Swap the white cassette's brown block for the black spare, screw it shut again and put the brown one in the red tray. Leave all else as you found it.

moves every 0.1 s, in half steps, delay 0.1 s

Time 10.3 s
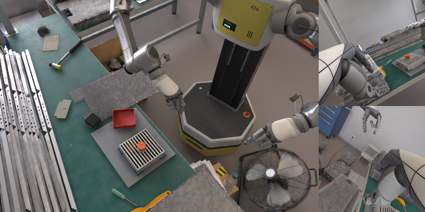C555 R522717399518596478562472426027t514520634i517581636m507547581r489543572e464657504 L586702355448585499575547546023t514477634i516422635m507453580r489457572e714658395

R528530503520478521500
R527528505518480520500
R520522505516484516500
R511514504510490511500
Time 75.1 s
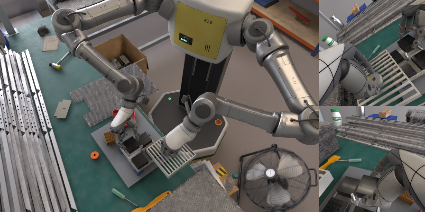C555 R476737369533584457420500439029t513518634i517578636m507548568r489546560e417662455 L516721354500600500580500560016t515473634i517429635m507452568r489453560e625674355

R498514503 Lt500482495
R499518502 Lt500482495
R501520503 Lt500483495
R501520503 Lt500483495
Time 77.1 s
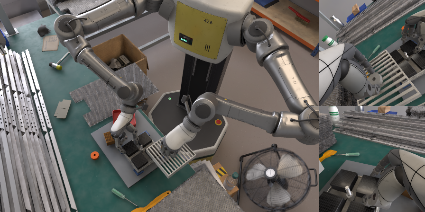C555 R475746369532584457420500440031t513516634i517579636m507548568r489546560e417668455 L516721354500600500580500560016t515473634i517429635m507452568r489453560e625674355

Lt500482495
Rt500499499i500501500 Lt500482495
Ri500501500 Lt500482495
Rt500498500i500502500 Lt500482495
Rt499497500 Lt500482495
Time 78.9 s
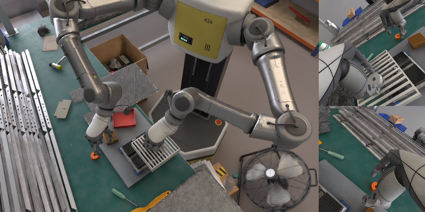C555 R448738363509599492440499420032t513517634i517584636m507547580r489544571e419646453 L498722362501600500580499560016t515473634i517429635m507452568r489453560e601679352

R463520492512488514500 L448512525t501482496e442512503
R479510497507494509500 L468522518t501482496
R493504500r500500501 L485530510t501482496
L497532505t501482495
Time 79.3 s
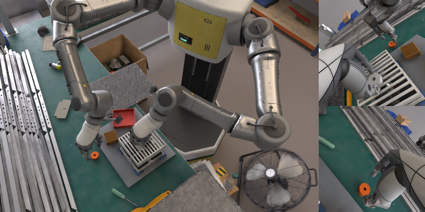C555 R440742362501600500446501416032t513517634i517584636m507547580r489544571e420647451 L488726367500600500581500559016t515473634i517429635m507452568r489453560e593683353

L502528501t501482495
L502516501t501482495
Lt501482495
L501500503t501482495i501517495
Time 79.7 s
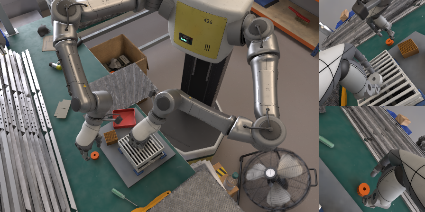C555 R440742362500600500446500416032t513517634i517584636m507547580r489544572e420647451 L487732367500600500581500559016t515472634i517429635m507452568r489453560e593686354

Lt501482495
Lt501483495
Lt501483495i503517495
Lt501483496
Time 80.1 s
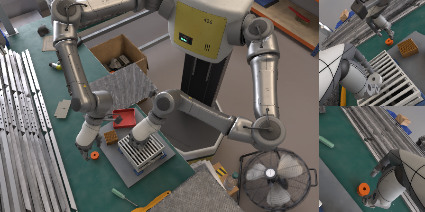C555 R440742362500600500446500416032t513517634i517584636m507547580r489544572e420647451 L487732367500600499581500559016t515472634i516428635m507452568r489453560e593686354

L503498499t501483496
Lt501483496
Lt501482496
L502496501t501482496
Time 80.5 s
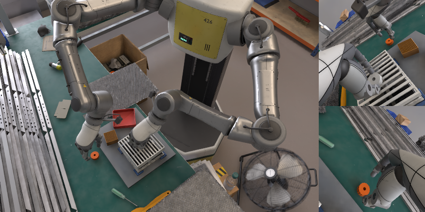C555 R440742362500600500446500416032t513517634i517584636m507547580r489544572e420647451 L488732367500600500581500559016t515473634i516428635m507452568r489453560e593686354

R502498501 Lt501482496
Rt500501500i500498500 Lt501483495
R502502501t500501500i500499500 L503500502500502500500t501483495
R501506503t500505499i500495499m500500499r500500499 L502502504t501483495
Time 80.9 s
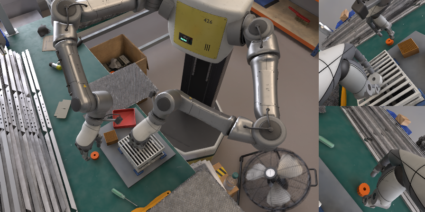C555 R440742362500600500446500416031t513518634i517583636m507547580r489544572e420648451 L488732367500600499581500559016t515472634i516428635m507452568r489453560e594686354

R501510503t500501500i500498500m500500501 L501502503501502498500t501483496
R500510504m500500501 L501502503501504498500t501483496
R500510504t500504500i500495500m500500499 L502502501t501483496
R501510503t500502500i499499500m499500500r500500501 L502504501t501482496
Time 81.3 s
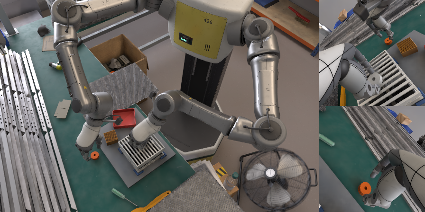C555 R440745362500600500446500416028t513519634i517581636m507547580r489544571e420649451 L488733367501600500582499557016t515473634i516428635m507452568r489453560e594686354

R502510501m499500500 L502504501t501482496
R501510503i500502500m500500501 L501504503t501483496
R501508503 L501504503t501483495
R501508503 L501506503t500483495
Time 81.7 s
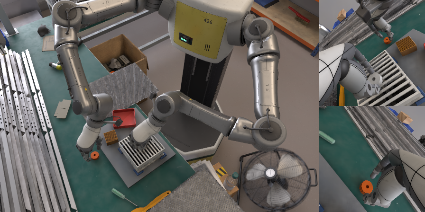C555 R440747362500600500446500416025t514521634i516579636m506547580r489544572e420650451 L488734367501600500582499557016t515472634i516428635m507452568r489453560e594687354

R499510502 L502506501t500483495
R499510502 L502506501t500483496
R502510501 L502506501t500483496
R503510502 L501506503t500483496
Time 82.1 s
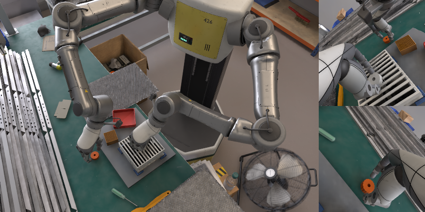C555 R439750362500600500446500416026t514521634i516580636m507547580r489544572e420652450 L488736367501600500582499557016t515473634i517428635m507452568r489453560e594688354

R503510502 L501508503t500482496
R502508501 L502508501t500482496
L502508501t500482495
L502508501t500482495
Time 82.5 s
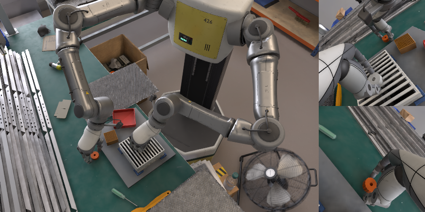C555 R439752362500600500446500416025t514521634i516580636m507547580r489544572e421654450 L488737367501600500582499557016t515473634i516428635m507452568r489453560e594689355

L502510501t500482495
L502510501t500483496
L501508503t500483495
L501504503t500483495
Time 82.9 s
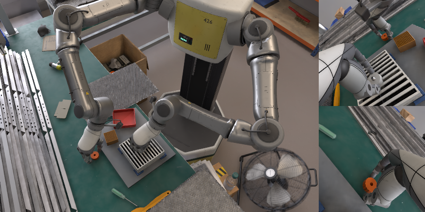C555 R439752362500600500446500416025t514522634i516580636m507547580r489544572e421654450 L488740367501600500582499557016t515472634i517428635m507452568r489453560e594691355

Lt500483495
R501498503 L502498501t500483496
Lt500483496
Rt500501500i500498500 L502498501t500487497i502513496
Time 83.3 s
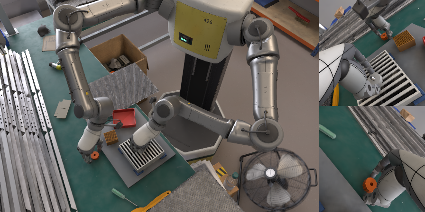C555 R439752362500600500446500416025t514522634i516580636m507547580r489544572e421654450 L488741367501600500582499557016t515473634i517428635m507452568r489453560e594691355

Rt501505500i500495500 Lt500495499i501504499
Ri500495500 Lt500500499i500499500
Rt501504500i500494500 Lt500501500
Rt501503500i500494500 Li500499500
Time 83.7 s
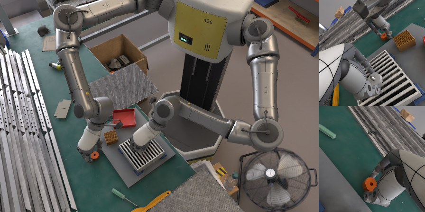C555 R439752362500600500446500416018t515526634i517575636m507547580r489544572e421654450 L488741367501600500582499557019t515474634i517426636m507452568r489453560e594691355

Rt501503500i500494500 Lt500501500
Ri500495499 Lt500502500i500498500
Rt501513497i502486496m500500497r500500497 Lt500503500i500497500
Rt502523493i503477492 Lt500502500i500497500m500500502r500501502
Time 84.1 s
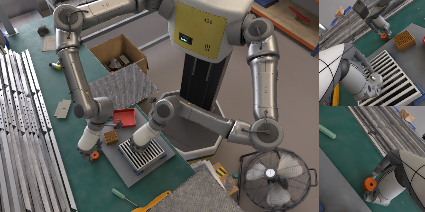C555 R439752362500600500446500416016t515527634i517571636m507547580r489544571e421654450 L488741367501600500582499557022t514476634i517424636m507452568r489453560e594691355

Rt502526492i503476491m500500496r500500497 Lt500501500m500501506r500502505
R503496502t502526492i504475491m500500497r500500497 Lt500499500
R503484502t502526492m500500497r500500497 L502488501
R503466502499502502500t502526492m500500497r500500497 L502472501
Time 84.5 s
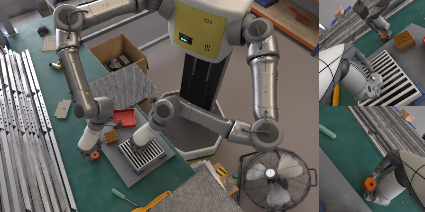C555 R439751362500600500446500416015t515528634i517571635m507547575r489544567e421653450 L488740367501600500582499557023t514476634i517423636m507453574r489455565e594691355

R506438501499510502500t502526492m500500497r500500497 L503452502499500506500m500500502r500501502e505472491
R514418504500518500500t502526492m500500497r500501497 L507436500498500511500m500500504r500501504
R532414505500522500500t502526492m500500497r500501497 L529430487498502515500m500500505r500501504
R552426507502524501500t502526492m500500497 L554434471498502520500r500501503
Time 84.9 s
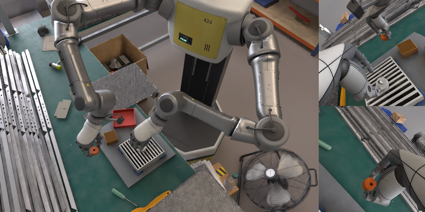C555 R442736362500600499437499422015t515528634i517571635m507547571r489545563e421644450 L490728366494600499582506557022t514476634i517423636m507453578r489456569e599685353

R572452508502524501500t502526492m500501497r500501498 L575448458498500520500r500500502
R587482509502522501500t502526492 L584462452498500520500m499500501
R592498510502520501500t502526492r500501499 L586468448498500520500r500500501e624476522
R590502509502520501500t502526492m500501499 L586468448496500519500m500500501
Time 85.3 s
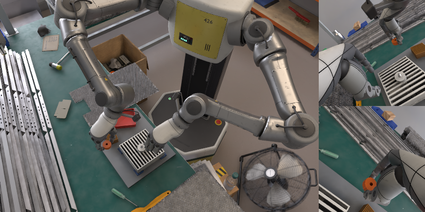C555 R459730364500600499425499434015t515528634i517571635m507548568r489546561e429640442 L506719356479598497580519556022t514476634i517423636m506453580r489456571e624681356

R589502510500520500500t502526492 L587466451497500517500
R590502513500518500500t502526492 L587468451499502518500
R587502514502518501500t502526492e560504449 L585466450498502520500
R582502511502518501500t502526492 L585468450498500520500
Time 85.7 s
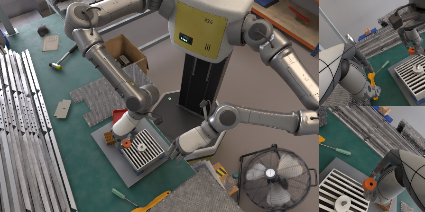C555 R478731366499600500416499445015t515528634i517571635m507549567r489546561e441641431 L524711344466594495578531555022t514476634i517422636m507453580r489457571e649673365

R563502507500514500500t502526492 L585468450499500518500
R543502506501508498500t502526492 L585468450499500518500
R519500507501504498500t502526492 L578470453497500517500
Rt502526492 L571472458497500517500
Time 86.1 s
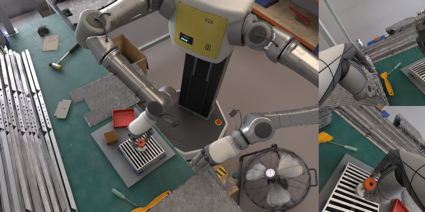C555 R488732367500600500413500451015t515528634i517571635m507549567r489546560e448642426 L541705334454589494573542554022t514476634i517422636m507453580r489457571e666663378

Rt502526492 L553478469497500512500
Rt502526492 L534488481499500509500
Rt503526492 L517494491
Rt503526492
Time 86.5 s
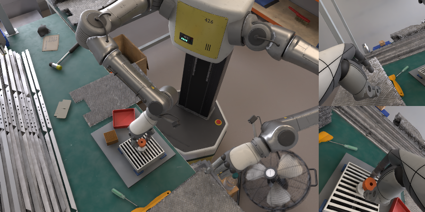C555 R488732367500600500413500451015t515528634i517571635m507549567r489546560e448642426 L549702328448585493570547554022t514476634i517422636m507453580r489457571e672659383

R499498502t503526492
Rt503526492
Rt503526492
Rt503526492
Rt503526492 L498498503
R498498503t503526492 L497498505
Rt503526492
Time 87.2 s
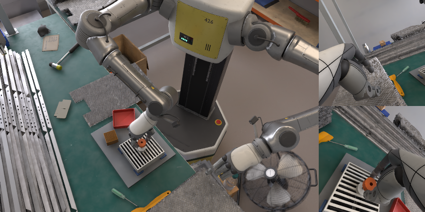C555 R488732367500600500413500451015t515528634i517571635m507549567r489546560e448642425 L549702328448585493570547554022t514476634i517422636m507453580r489457571e672659383

Rt503526492
Rt503526492
Rt503526492
R498502503t503526492
R496508502t503526492
R496512502t503526492
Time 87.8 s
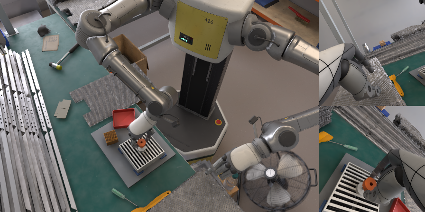C555 R488732367500600500413500451015t515528634i517571635m507549567r489546560e448643426 L549702328448585493570547554022t514476634i517422636m507453580r489457571e672659383

R499508502t503526492
R499506502t503526491
R501504503t503526491
R501504503t503526492
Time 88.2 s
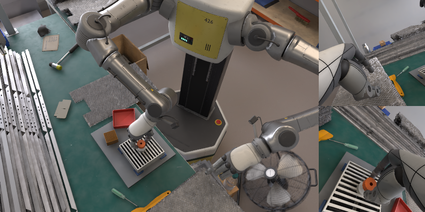C555 R487734367500600500413500451015t515528634i517571635m507549567r489546560e448644425 L549702328448585493570547554022t514476634i517422636m507453580r489457571e672659383

R501504503t503525492
Rt503525492
R499500502t503526492
Rt503526492
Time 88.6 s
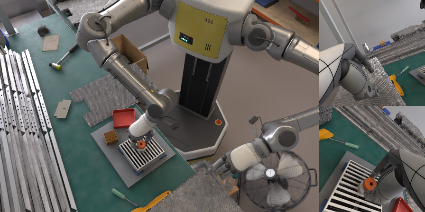C555 R488735367500600500413500451015t515528634i517571635m507549567r489546560e449644425 L549702328448585493570547554022t514476634i517422636m507453580r489457571e672659383

Rt503526492
Rt503526492
R498500503t502522494i502479493
R498504503t503519495i502482494
R499506502t502517495i502484495
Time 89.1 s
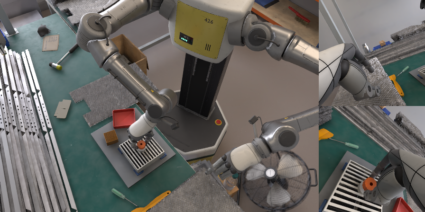C555 R487736367500600500413500451016t515528634i516571635m507549567r489546560e448645425 L549702328448585493570547554022t514476634i517422636m507453580r489457571e672659383

R499506502t502516496i502485496
R498504503499524502500t502515496i502486496
R498502503499564502500t502514497i502487497
R499500502500592500500t502514497i502488497
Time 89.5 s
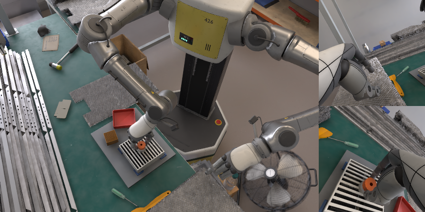C555 R487737367499600500407499463016t515527634i516571635m507549567r489546560e452648422 L549702329448585493570547554022t514476634i517422636m507453580r489457571e672659383

R499500502500602500500t502513497
R498500503500604500500t502513497e557532471
R498500503500604500500e560512473
R499500502500604500500t502513497i501489497
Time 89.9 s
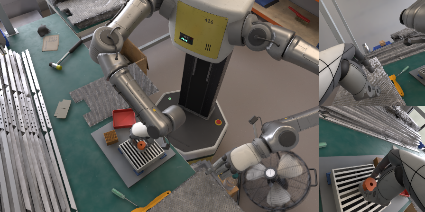C555 R487737367500600500407500535016t515527634i517571635m507549567r489546560e463653417 L549702328448585493570547554022t514476634i517422636m507453580r489457571e671659383

R499500502500604500500t502513497e534534485
R499500502500602500500t501513497
R499500502500602500500t502512497
R499500502500604500500
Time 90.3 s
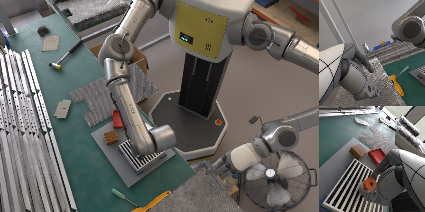C555 R488737367500600501448499586016t515528634i516572635m507549567r489546560e467659415 L549702328448585493570547554022t514476634i517422636m507453580r489457571e671659383

R496500502498604499500
R498500503498604499500
R498500503498604499500
R496500502498604499500
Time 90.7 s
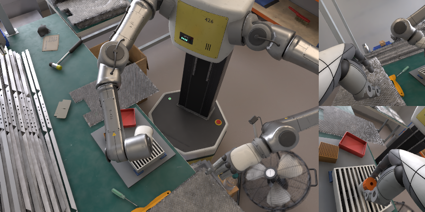C555 R488737367500600500521500598016t515528634i516572636m507549567r489546560e461668418 L549702328448585493570547554022t514476634i517422636m507453580r489457571e672659383

R496500502498604499500t501511498i502487497
R496500502498604499500
R496500502499604497500t501511498
R496500502498604496500t501511498
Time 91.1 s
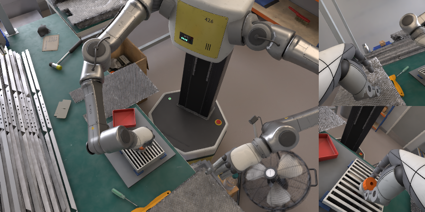C555 R488737367499600501588501548016t515528634i516572636m507549567r489546560e440673431 L549702328448585493570547554022t514476634i517422636m507453580r489457571e672659383

R496500502497604498500t501511498
R496500502497606498500t501511498
R496500502497604498500t500511498
R498498503497580498500t500511498
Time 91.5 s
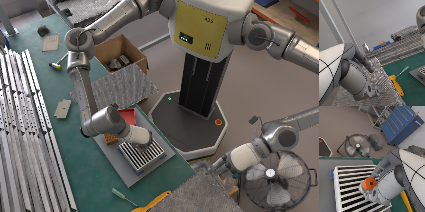C555 R488737367499600501597501474016t515529634i516573636m507549567r489546560e424670446 L549702329448585493570547554022t514476634i517422636m507453580r489457571e672659383

R498498503498540496500t500510498
Rt500511497
R498500503498502499500t500511497
R498500503t500511497
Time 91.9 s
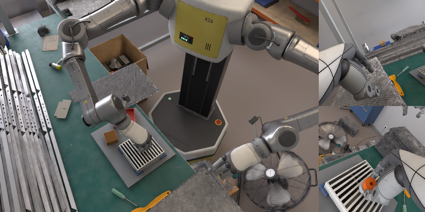C555 R488737367501600500586500450016t515529634i516573636m507549567r489546560e422668448 L549702328448585493570547554022t514476634i517422636m507453580r489457571e672659383

Rt500511498
R498500503500494500500t500505499i501493499
R498498503500486500500t500499500i500499500
R501500503500460500500i500501500
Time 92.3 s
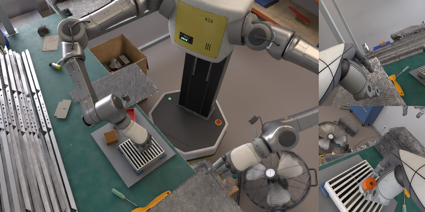C555 R488737367500600500587500451016t515529634i516573636m507549567r489546560e422668448 L549702328448585493570547554022t514476634i517422636m507453580r489457571e672659383

R501500503500424500500t500499500
R501498503500398500500t500499500
R502498501500390500500t500499500i501500500
R502498501500388500500t499496500i500503500
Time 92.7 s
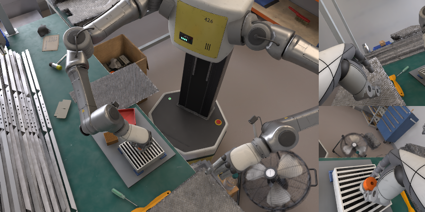C555 R487737367501600500600499508019t515527634i516575636m507549567r489546560e433674437 L549702328448585493570547554022t514476634i517422636m507453580r489457571e672659383

R501496503501388503500i500504499
R501496503501388503500t500498500m500500501r500500501
R501496503501388503500i500501500m500499506r500498505
R501496503501388503500i500499500m500498508r500499506
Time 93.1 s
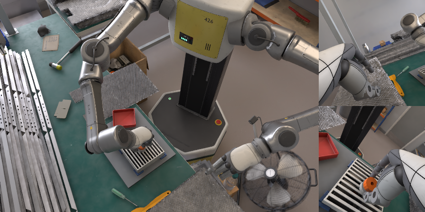C555 R488738367502600500562499578024t514524634i516579635m507549568r489546561e453672422 L549702328448585493570547554022t514476634i517422636m507453580r489457571e672659383

R501494503500390504500m500498508r500499506
R501494503500390504500m500500506r500499505
R501496503500388504500m500500504r500499504e554442476
R499496502500388504500
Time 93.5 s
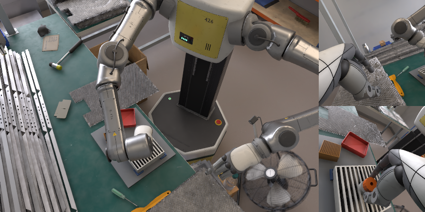C555 R488737367502600500496500600022t514524634i516578635m507547577r489544568e463666417 L549702328448585493570547554022t514476634i517422636m507453580r489457571e672659383

R498496503499388502500
R498496503499390502500m500500501r500500501
R498496503499390502500
R499496502499390502500
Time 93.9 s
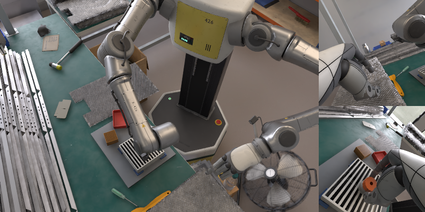C555 R488737367500600500424500565022t514524634i516578635m507547580r489544571e466653416 L549702328448585493570547554022t514476634i517422636m507453580r489457571e672659383

R501496503500390500500
R501496503500390500500
R499496502500390500500
R500496504498416499500
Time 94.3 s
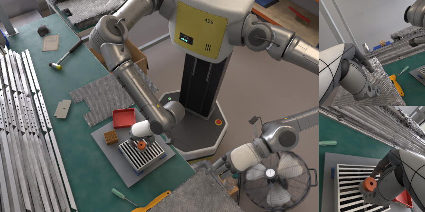C555 R488737367499600500402500479022t514524634i516578635m507547580r489544571e459638421 L549702328448585493570547554022t514476634i517422636m507453580r489457571e671659383

R500496504498458499500
hold
hold
hold
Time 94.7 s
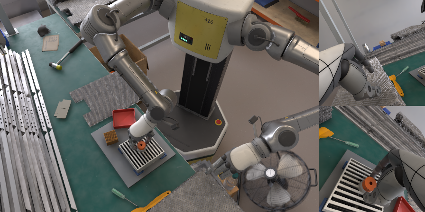C555 R488737367499600500413499451022t514524634i516578635m507547580r489544571e456635423 L549702328448585493570547554022t514476634i517422636m507453580r489457571e672659383

Rt501503500i500497500
R498498503500500500500t501505500i500495500
hold
Rt501504500i500495500
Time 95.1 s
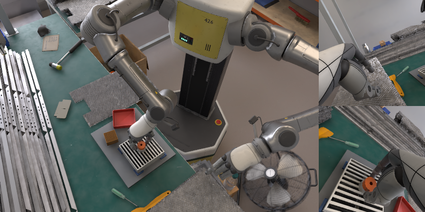C555 R488737367499600500412500452017t515527634i516575635m507547580r489544571e456635423 L549702328448585493570547554022t514476634i517422636m507453580r489457571e671659383

Rt500501500i500498500
Rt500505499i500495499m500500499r500500499
Rt500509498i501490498m500500496r500500497
Rt501511497i502489497
R499500502500522500500t501512497i502488497m500500496r500500497
R499500502500564500500t501512497m500500497r500500497
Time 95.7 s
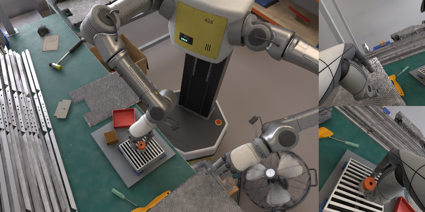C555 R488737367499600500412500453015t515528634i517572635m507547576r489544569e457636422 L549702328448585493570547554022t514476634i517422636m507453580r489457571e672659383

R501498503500592500500t501512497m500500497r500500497
R502500501500602500500t501513497m500500497r500500497
R500500500499604502500t501512497m500500497r500501497
R499498502499604502500t501512497m500500497r500501497
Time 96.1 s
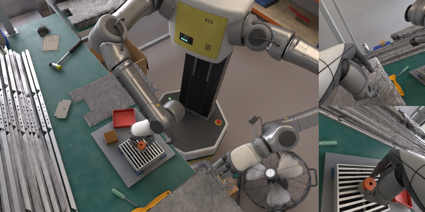C555 R488737367500600500400500507015t515528634i517572635m507547573r489544565e462643418 L549702328448585493570547554022t514476634i517422636m507453580r489457571e671659383

R498498503500604500500t501512497m500500497r500501497
R498500503500604500500
R498500503500604500500t501512497m500501498r500501498
R496498502500604500500
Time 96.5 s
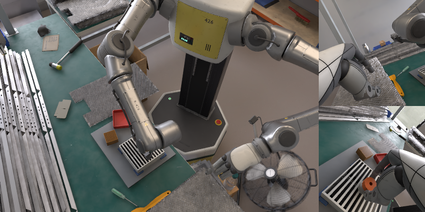C555 R488737367500600500433500574015t515528634i517572635m507547569r489545561e467655415 L549702328448585493570547554022t514476634i517422636m507453580r489457571e671659383

R496500502500604500500
R498500503500602500500t501513497m500501500r500501500
R495500504500602500500
R495500504498604499500
